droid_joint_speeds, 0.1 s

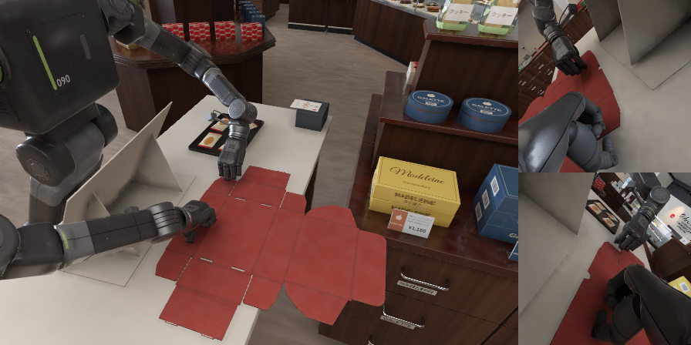R joints 56 40 -100 96 98 -22 -55, 343 -42 802, 5 19 -98, 3 98 19, 0, tips 17 25 105, 20 34 76, 6 43 74, -10 40 66, -21 39 60. L joints 28 50 -56 95 90 -56 -70, 342 182 805, 0 -5 -100, 3 100 -5, 0, tips 17 -25 106, 20 -34 76, 6 -44 74, -10 -40 66, -22 -39 59. Torso joints 390. Base. Camera 667 -560 1470, -22 75 -62, 96 29 1

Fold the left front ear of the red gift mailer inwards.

[0.01, 0.00, -0.01, 0.00, 0.00, 0.00, 0.00, 1.00, 0.000, 0.000, 0.000, 0.000, 0.000, 0.000, 0.000, 0.000, 0.000, 0.000, 0.000, 0.000, 0.000, 0.000, 0.000, 0.01, -0.04, -0.02, -0.02, -0.03, 0.01, 0.02, 1.00, 0.000, 0.000, 0.000, 0.000, 0.000, 0.000, 0.000, 0.000, 0.000, 0.000, 0.000, 0.000, 0.000, 0.000, 0.000, -0.001, 0.000, 0.000, 0.00]
